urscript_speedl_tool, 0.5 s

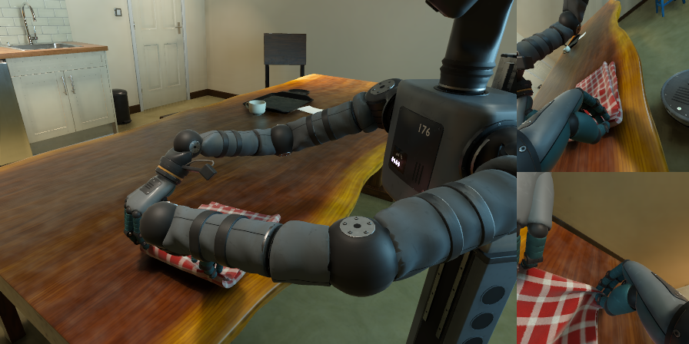R -220 452 595, -6 100 -7, -72 -9 -69, 1, tips 16 41 123, 22 57 126, 4 55 125, -13 51 122, -27 52 110. L -71 450 505, 3 99 11, -27 11 -96, 0, tips 15 -41 122, 21 -56 125, 4 -57 125, -13 -55 123, -27 -54 109. Camera 1277, 1 43 90, 100 -3 0

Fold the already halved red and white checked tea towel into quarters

speedl(in_tool([0.032, 0.101, 0.078, -0.01, 0.00, 0.07]), a=5) # right
rq_move(255) # right
set_thumb([0.000, 0.000, 0.000]) # right
set_index([0.000, 0.000, 0.000]) # right
set_middle([0.000, 0.000, 0.000]) # right
set_ring([0.000, 0.000, 0.000]) # right
set_little([0.000, 0.000, 0.000]) # right
speedl(in_tool([-0.031, 0.116, 0.057, -0.18, 0.00, -0.08]), a=5) # left
rq_move(255) # left
set_thumb([0.000, 0.000, 0.000]) # left
set_index([0.000, 0.000, 0.000]) # left
set_middle([0.000, 0.000, 0.000]) # left
set_ring([0.000, 0.000, 0.000]) # left
set_little([0.000, 0.000, 0.000]) # left
